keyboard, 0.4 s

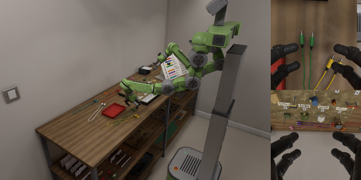R 179 627 1679, -56 77 31, -49 0 -87, 60, tips 18 -38 147, 18 38 147, -18 38 147, -18 -38 147. L -14 845 1335, 23 92 32, 81 0 -58, 58, tips 18 37 138, 18 -37 137, -18 -37 137, -18 37 137. Base. Camera 921, 0 47 89, 100 0 0

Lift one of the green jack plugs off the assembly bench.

R> x1 L> d23 f24 w20 k4 e2 j3
